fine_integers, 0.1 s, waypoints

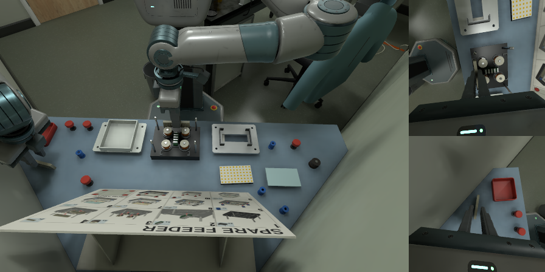R 657 -342 58, -9 -39 -91, -98 22 0, 22. L 522 40 61, 0 0 -100, 100 1 0, 7. Base. Camera 921 121 578, -56 1 -83, -1 100 2
65660,-34199,5810,17451,-21805,3661,2178,52228,4043,6075,22123,22274,32,687,0,0,0

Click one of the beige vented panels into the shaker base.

65658,-34185,5793,17445,-21795,3670,2178,52021,3903,5624,22124,22273,34,0,54,43,-7
